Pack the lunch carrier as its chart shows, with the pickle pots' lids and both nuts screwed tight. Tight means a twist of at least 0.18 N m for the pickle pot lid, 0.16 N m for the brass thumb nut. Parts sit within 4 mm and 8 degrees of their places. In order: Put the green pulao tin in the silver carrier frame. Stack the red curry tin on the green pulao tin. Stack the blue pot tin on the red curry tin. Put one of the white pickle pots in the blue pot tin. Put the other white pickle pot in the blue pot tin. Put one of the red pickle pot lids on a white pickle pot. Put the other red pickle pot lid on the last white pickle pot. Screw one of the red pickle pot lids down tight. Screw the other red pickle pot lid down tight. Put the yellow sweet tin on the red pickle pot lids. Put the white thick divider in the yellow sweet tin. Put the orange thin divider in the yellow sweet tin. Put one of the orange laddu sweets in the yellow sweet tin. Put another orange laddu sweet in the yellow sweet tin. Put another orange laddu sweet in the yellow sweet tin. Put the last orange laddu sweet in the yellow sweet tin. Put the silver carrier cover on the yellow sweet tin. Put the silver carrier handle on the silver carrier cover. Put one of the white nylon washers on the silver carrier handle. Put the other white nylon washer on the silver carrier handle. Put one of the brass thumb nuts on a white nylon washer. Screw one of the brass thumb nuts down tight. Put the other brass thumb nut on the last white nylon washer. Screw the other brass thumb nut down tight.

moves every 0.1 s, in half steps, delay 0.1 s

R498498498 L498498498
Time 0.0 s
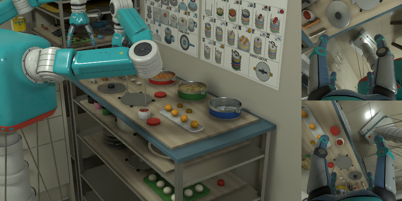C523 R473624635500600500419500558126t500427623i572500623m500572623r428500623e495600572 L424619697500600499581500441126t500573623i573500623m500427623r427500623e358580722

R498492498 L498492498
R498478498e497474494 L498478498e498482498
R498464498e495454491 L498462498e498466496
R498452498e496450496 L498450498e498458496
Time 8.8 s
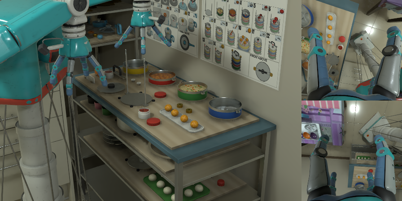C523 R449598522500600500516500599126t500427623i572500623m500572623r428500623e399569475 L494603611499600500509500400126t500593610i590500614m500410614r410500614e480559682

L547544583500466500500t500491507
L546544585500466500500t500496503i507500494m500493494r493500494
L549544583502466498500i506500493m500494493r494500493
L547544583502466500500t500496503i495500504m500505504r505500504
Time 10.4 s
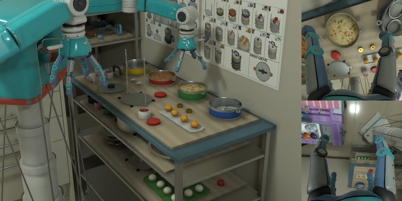C523 R449598522500600500516500599126t500427623i572500623m500572623r428500623e399569475 L538645683500600500591500459126t500581618i591500613m500409613r409500613e476581721

L529528553500478500500
L519516534500486498500i504500496r496500496
Li504500496m500496496r496500496
L500496504t500493503i506500495m500494495r494500495
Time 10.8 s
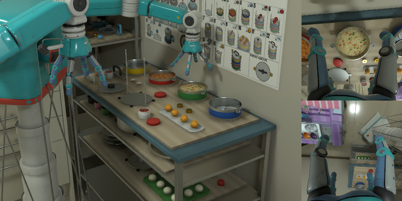C523 R449598522500600500516500599126t500427623i572500623m500572623r428500623e399569475 L543650692500600500595500470126t500582618i590500614m500410614r410500614e476584720

Lt500478508i488500508m500512508r512500508
Lt500464508i466500515m500534515r534500515
Lt500507497i512500488m500488488r488500488
L498496500500498500500i512500490m500488490r488500490
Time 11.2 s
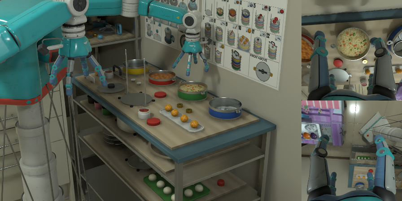C523 R449598522500600500516500599126t500427623i572500623m500572623r428500623e399569475 L543650692500600500595500470116t500557626i573500624m500427624r427500624e476584720

Li512500492m500488492r488500492
L498496500500500500500t500509496i493500503m500507503r507500503
Lt500503499i491500506m500509506r509500506
hold
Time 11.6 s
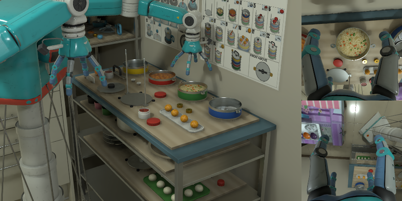C523 R449598522500600500516500599126t500427623i572500623m500572623r428500623e399569475 L543650692500600500596500471126t500581618i584500617m500416617r416500617e476584720

L498494500i498500501m500502501r502500501
L498492500
hold
hold
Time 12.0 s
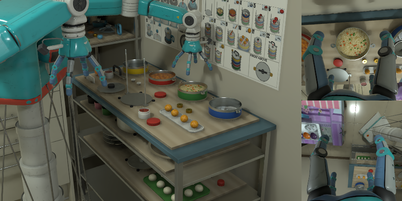C523 R449598522500600500516500599126t500427623i572500623m500572623r428500623e399569475 L542649692500600500596500470126t500582618i581500618m500419618r419500618e476584720

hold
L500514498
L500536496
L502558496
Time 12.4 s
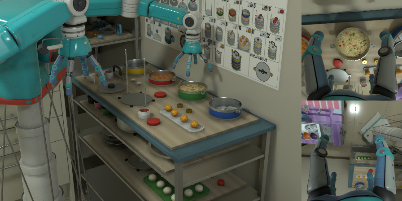C523 R449598522500600500516500599126t500427623i572500623m500572623r428500623e399569475 L543653691500600500596500471126t500582618i581500618m500419618r419500618e477586719

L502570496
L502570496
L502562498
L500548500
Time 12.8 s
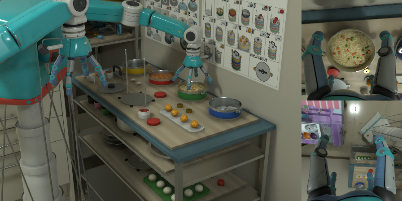C523 R449598522500600500516500599126t500427623i572500623m500572623r428500623e399569475 L544669690500600500596500471126t500582618i581500618m500419618r419500618e478595713

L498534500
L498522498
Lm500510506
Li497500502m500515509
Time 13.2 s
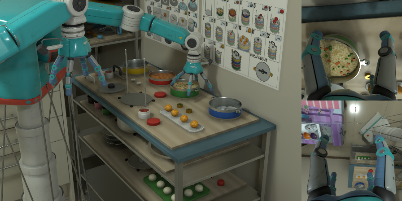C523 R449598522500600500516500599126t500427623i572500623m500572623r428500623e399569475 L544673690498600501596502470126t500582618i584500616m500407610r419500618e478598710

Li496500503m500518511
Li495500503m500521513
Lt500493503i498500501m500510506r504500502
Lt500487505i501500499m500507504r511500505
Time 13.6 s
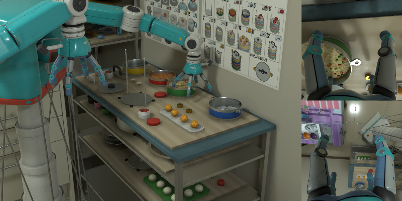C523 R449598522500600500516500599126t500427623i572500623m500572623r428500623e399569475 L543674690498600500596502471126t500581619i581500618m500415616r419500618e478598710

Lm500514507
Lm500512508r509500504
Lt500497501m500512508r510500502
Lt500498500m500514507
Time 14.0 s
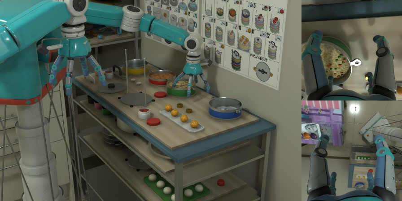C523 R449598522500600500516500599126t500427623i572500623m500572623r428500623e399569475 L543673690499600500596501471126t500569623i584500616m500415617r430500623e478598710

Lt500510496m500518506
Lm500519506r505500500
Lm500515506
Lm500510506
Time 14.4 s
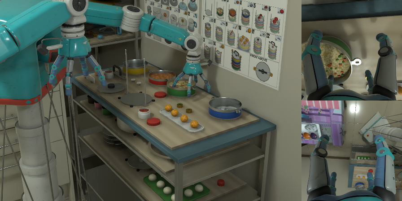C523 R449598522500600500516500599126t500427623i572500623m500572623r428500623e399569475 L543673690498600500596502471126t500578620i584500616m500418617r438500623e478598710

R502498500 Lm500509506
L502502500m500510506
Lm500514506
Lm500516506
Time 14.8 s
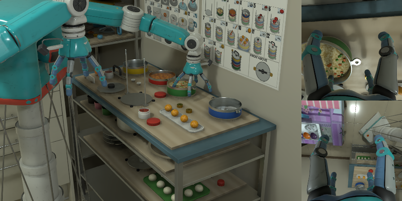C523 R449598522500600500516500599126t500427623i572500623m500572623r428500623e399569475 L543673690498600500596502471126t500579619i584500616m500417618r439500623e478598710

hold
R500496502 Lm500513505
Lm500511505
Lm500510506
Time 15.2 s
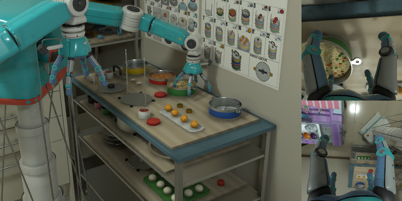C523 R449598522500600500516500599126t500427623i572500623m500572623r428500623e399569475 L543673690498600500596502471126t500579619i584500616m500418617r439500623e478598710

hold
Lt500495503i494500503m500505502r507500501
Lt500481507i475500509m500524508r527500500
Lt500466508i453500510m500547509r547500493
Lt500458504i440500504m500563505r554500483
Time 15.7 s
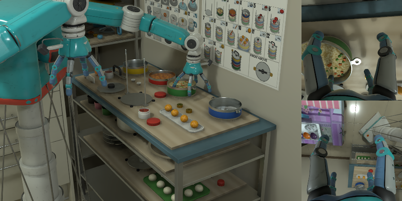C523 R449598522500600500516500599126t500427623i572500623m500572623r428500623e399569475 L543673690499600501596502471126t500569624i576500620m500419618r452500624e478598710

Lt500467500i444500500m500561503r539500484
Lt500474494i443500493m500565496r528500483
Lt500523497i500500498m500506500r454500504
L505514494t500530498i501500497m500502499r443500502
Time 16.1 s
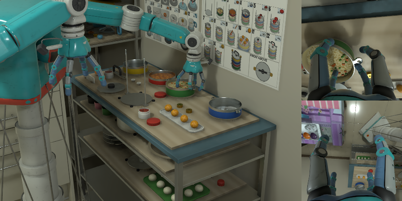C523 R449598522500600500516500599126t500427623i572500623m500572623r428500623e399569475 L543671691496600501595504469073t500528624i559500626m500442624r483500618e478597709

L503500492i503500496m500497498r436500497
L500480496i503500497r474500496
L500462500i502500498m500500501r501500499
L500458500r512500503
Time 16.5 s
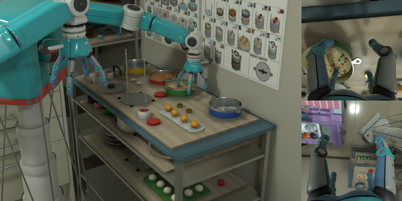C523 R450598522500600500516500599126t500427623i572500623m500572623r428500623e400570475 L543669690499600500595501470107t500560624i561500622m500440622r426500620e478595713

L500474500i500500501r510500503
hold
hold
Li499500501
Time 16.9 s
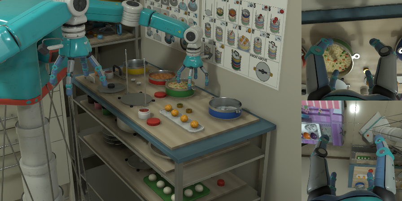C523 R450598522500600500516500599126t500427623i572500623m500572623r428500623e399569475 L544665690500600500596500470109t500561623i562500622m500439623r438500623e477593714

L494492501500498500500t500506500i505500501m500494500r495500500
L483480510500490500500t500515498i514500499m500486498r486500498
L470462521500480500500t500519494i519500494m500480494r481500494
L455444534500470500500t500515495i515500495
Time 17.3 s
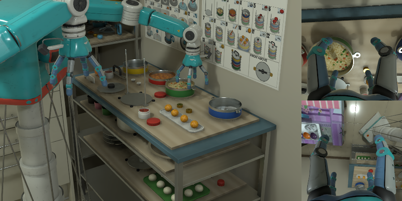C523 R450598522500600500516500599126t500427623i572500623m500572623r428500623e399569475 L541663692500600500597500476126t500570623i570500623m500430623r430500623e475590720

L446436537500466500500t500508496m500491496
L453446532500472500500i504500498r496500498
L468460521500480502500
L485478511500490502500
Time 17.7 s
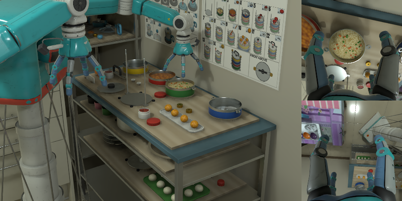C523 R449598522500600500516500599126t500427623i572500623m500572623r428500623e400569475 L532651699500600500600500497126t500582618i582500618m500418618r419500618e469582733

hold
hold
hold
hold
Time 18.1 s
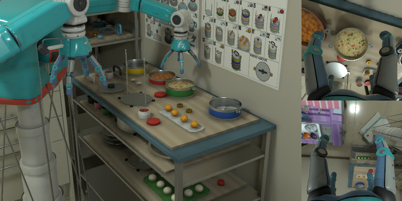C523 R449598522500600500516500599126t500427623i572500623m500572623r428500623e399569475 L531650700500600500600500500126t500582618i582500618m500418618r418500618e468582734

L498514500
L498534502
L498556504e505522492
L500570504
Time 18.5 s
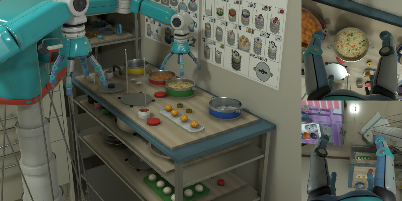C523 R449598522500600500516500599126t500427623i572500623m500572623r428500623e399570475 L531656700500600500600500500126t500582618i582500618m500418618r418500618e469585733

L500568500498498498500
L498562502
L498548502
L498534500
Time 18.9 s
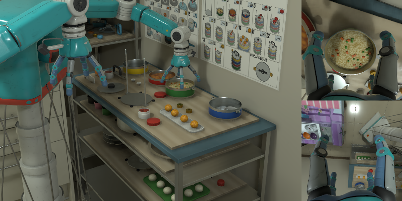C523 R449598522500600500516500599126t500427623i572500623m500572623r428500623e399570475 L531671700500600500600500501126t500582618i582500618m500418618r418500618e470592731

L498516500
hold
hold
hold
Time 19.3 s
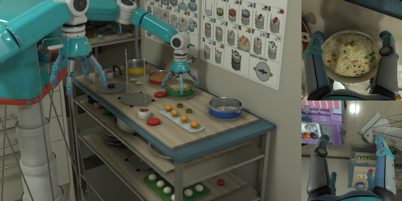C523 R449598522500600500516500599126t500427623i572500623m500572623r428500623e400570475 L531675700500600499600500501126t500582618i582500618m500418618r418500618e470593730

Lt500495503i495500503m500506503r504500502
Lt500487505i488500505m500513505r511500505
Lt500488505i488500505m500513505r511500505
Lt500491503i498500501m500510503r509500504
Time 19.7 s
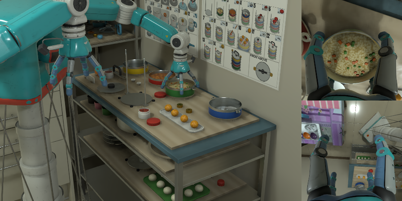C523 R449598522500600500516500599126t500427623i572500623m500572623r428500623e400570475 L531674700500600500600500501126t500574621i577500620m500425621r424500620e470593730

Lt500503500i504500499m500495499r510500502
Lt500501500i483500506m500515505r514500504
Lt500485504i455500506m500540505r536500504
Lt500466505i433500499m501565498r554500499
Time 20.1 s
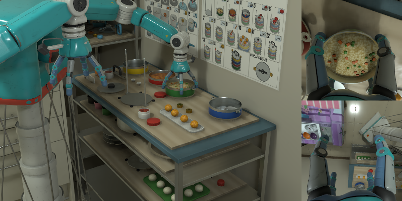C523 R449598522500600500516500599126t500427623i572500623m500572623r428500623e400570475 L530674700500600500600500501126t500574622i576500621m500426622r431500623e470593730

L500496500t500461503i432500494m501566493r561500494
L500482498t500463503i434500494m501564493r562500494
L500464498m501564493
L500452500t500465503m501564493
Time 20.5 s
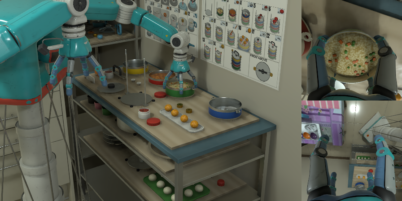C523 R450598522500600500516500599126t500427623i572500623m500572623r428500623e400570475 L531672700500600500600500501126t500570623i571500622m500431623r432500623e469592731

L498452502i435501494m501564493
L498468500i435501494m501564493r561501493
Li435501494m501564493r561501493
Li435501494m501564493r561501493
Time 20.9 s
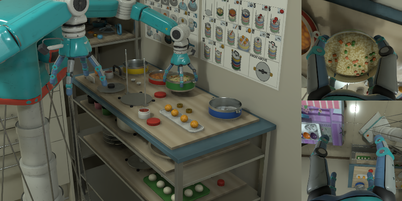C523 R449598522500600500516500599126t500427623i572500623m500572623r428500623e400570475 L531666700500600500600500501126t500570622i571500622m500431623r432500623e469589732

Li435501494m502564493r561501493
L498490500i435502494m502564493r561502493
L496476500i435502494m502564493r561502493
L492458497500502500500i435502494m502564493r561502493
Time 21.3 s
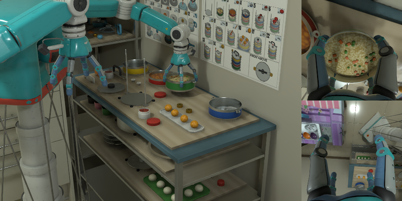C523 R450598522500600500516500599126t500427623i572500623m500572623r428500623e400570475 L531665700500600500600500501126t500570622i571500622m500431623r432500623e469588732

L480442494t500464503i435502494m502563493r561502493
L469428489500504500500i435502494m502563493r561502493
L461420486500504500500i435502494m502563493r561502493
L457416486500504500500i435502495m502563494r561503494
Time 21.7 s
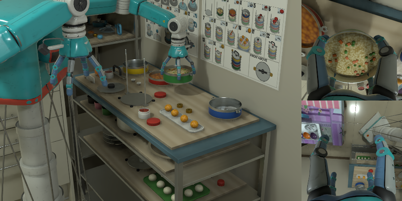C523 R450598522500600500516500599126t500427623i572500623m500572623r428500623e400570475 L526653698500600500600500498126t500570622i571500622m500431623r432500623e465580738

L457416486500504500500i435503495m502563494r561503494
L457414486500506500500i435503495m502563494r561503494
L457414486i435503494m502563493r561503494
L455416484500504502500i435503494m503563493r561503494
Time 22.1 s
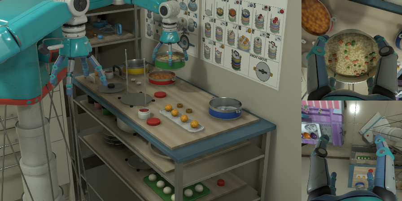C523 R450598522500600500516500599126t500427623i572500623m500572623r428500623e400570475 L517635695501600500600499495126t500570622i571500622m500431623r432500623e460571742

L451420483500506502500i435503494m503563493r561503494
L446426481500506500500i435503494m503563493r561504494e477464514
L434442476500508500500i435504494m503563493r560504494e475464514
L422460473500510500500i435504494m503563493r560504494
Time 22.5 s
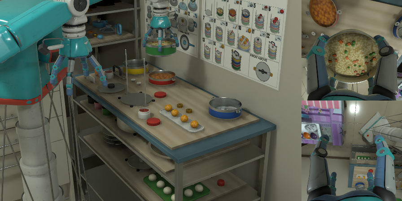C523 R450598522500600500516500599126t500427623i572500623m500572623r428500623e400569475 L505620691500600500600500491126t500570622i571500622m500431623r432500623e455563746

L414480472500510502500t501463503i435504494m503563493r560504494
L412492470500508502500i435504494m503563493r560504494
L412496470500508500500i435504494m503563494r560504494
L414496470500510500500i435504494m503563494r560504494
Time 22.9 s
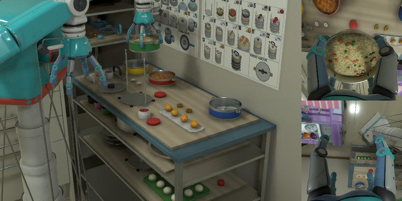C523 R449598522500600500516500599126t500427623i572500623m500572623r428500623e400570475 L487617685500600500599500484126t500570622i571500622m500431623r432500623e450561749

L418496472500510502500i435504494m503562494r560504494
L426496475500508502500i435504494m503562494r560504494
L444496481500506500500i435504494m503562494r560504494
L463496487500504500500i435504494m503562494r560505494
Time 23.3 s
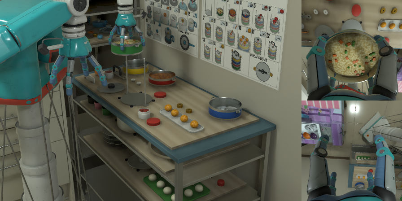C523 R449598522500600500516500599126t500427623i572500623m500572623r428500623e400570475 L470617680500600500597500477126t500570622i571500622m500431623r432500623e449560749

L481494492t501463503i435504494m503562494r560505494
Lt501463503i435505494m503562494r560505494
Li435505494m503562495r559505495
Li435505494m503562495r559505495
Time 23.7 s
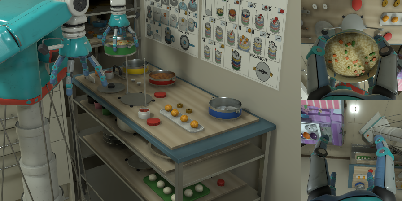C523 R449598522500600500516500599126t500427623i572500623m500572623r428500623e400570475 L467617678500600500597500476126t500570622i571500622m500431623r432500623e450560749

L498496500500502500500i435505494m503561495r559505495
Li435505494m503561495r559505495
L498494500i435505494m503561495r559505495
Li435505494m503561495r559505495
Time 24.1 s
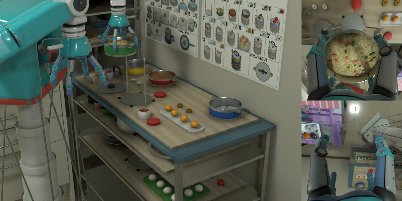C523 R449598522500600500516500599126t500427623i572500623m500572623r428500623e400570475 L467617678500600500597500475126t500570622i571500622m500431623r432500623e450560749

L502496502i435505494m503561495r559505495
L517504510i435505494m503561495r559505495
L533514517500498500500t501462503i435505494m503561495r559506495
L544520524t501462503i435505494m503561495r559506495
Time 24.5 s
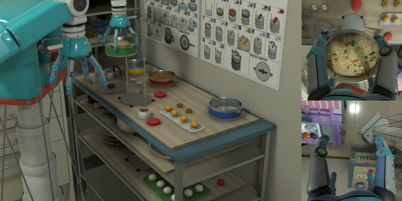C523 R449598522500600500516500599126t500427623i572500623m500572623r428500623e400570475 L469619680500600500597500475126t500570622i571500622m500431623r432500623e449561749

L550524527t501462503i435506494m503560495r559506495
L544526522500500498500t501462503i435506494m503560495r558506495
L533530517t501462503i435506494m504560495r558506495
L515530509t501462503i435506494m504560495r558506495e504508498
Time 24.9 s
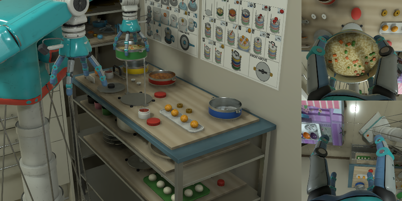C523 R449598522500600500516500599126t500427623i572500623m500572623r428500623e399570475 L480626685500600500597500476126t500570622i571500622m500431623r432500623e449565750

L504528502t501462503i435506494m504560495r558506495e506508497
L498522498t501462503i435506494m504560495r558506495e504510500
L498520500t501462503i435506494m504560495r558506495e504508498
L498526500t501462503i435506494m504560495r558506495
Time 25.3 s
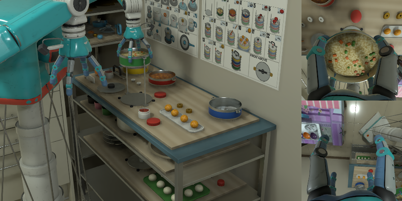C523 R449598522500600500516500599126t500427623i572500623m500572623r428500623e399569475 L481633685500600500597500476126t500570622i571500622m500431623r432500623e451567750

L498540500t501462503i435506494m504559496r558506495
L498558500t501461503i435506494m504559496r558507495
L498570502t501461503i435506494m504559496r558507495
L498574502t501461503i435506494m504559496r558507495
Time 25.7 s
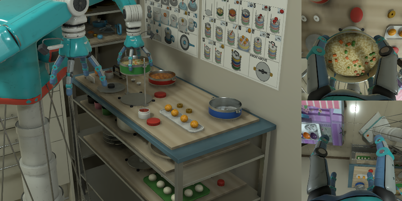C523 R449598522500600500516500599126t500427623i572500623m500572623r428500623e399569475 L481645685500600500597500476126t500570622i571500622m500431623r432500623e453573749

L498574500t501461503i435506494m504559496r558507495
L498574500t501461503i435507494m504559496r558507495
L498570500t501461503i435507494m504559496r557507495e513536489
L498554500t501461503i435507494m504559496r557507495
